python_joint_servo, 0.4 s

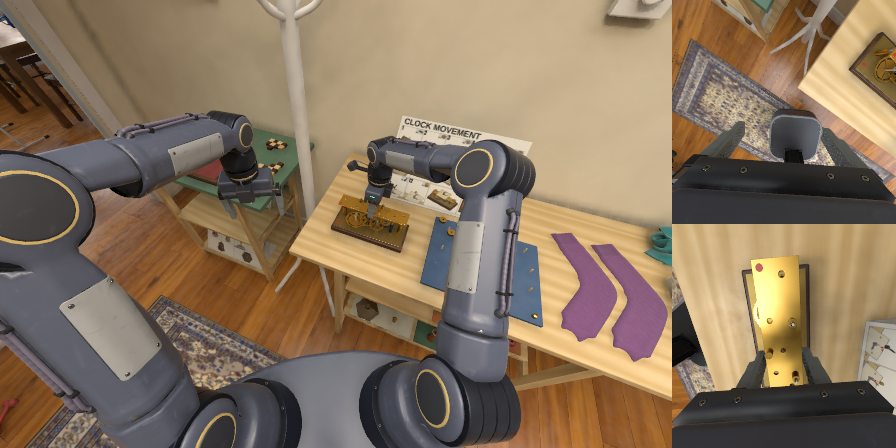R joints 3 52 10 69 -32 64 -42, 596 -196 109, 0 0 -100, 87 -49 0, 50. L joints -16 29 -1 86 -20 72 23, 496 142 250, 0 0 -100, 0 -100 0, 110. Torso joints 505. Base. Camera 51 -10 736, 62 -7 -78, -11 -99 0
right.servo_j([0.052, 0.909, 0.181, 1.206, -0.551, 1.122, -0.734])
right.gripper.move(0.050)
left.servo_j([-0.282, 0.512, -0.010, 1.492, -0.350, 1.252, 0.403])
left.gripper.move(0.110)
torso.move(0.505)
base.move(0.000, 0.000, 0.000)

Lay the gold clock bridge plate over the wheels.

right.servo_j([0.057, 0.924, 0.176, 1.213, -0.555, 1.100, -0.731])
right.gripper.move(0.040)
